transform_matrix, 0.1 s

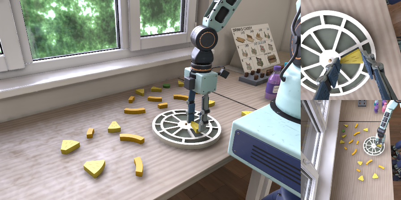R 345 -11 66, -1 0 -100, -99 16 1, 53. Base. Camera -126 521 466, 74 -53 -42, -58 -81 0
matrix: -0.163 -0.987 -0.006 0.345 -0.987 0.163 0.000 -0.011 0.001 0.006 -1.000 0.066; gripper: 0.053
base: 0.000 0.000 0.000

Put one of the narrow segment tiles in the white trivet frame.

matrix: -0.174 -0.985 0.003 0.344 -0.985 0.174 0.005 -0.011 -0.005 -0.002 -1.000 0.063; gripper: 0.047
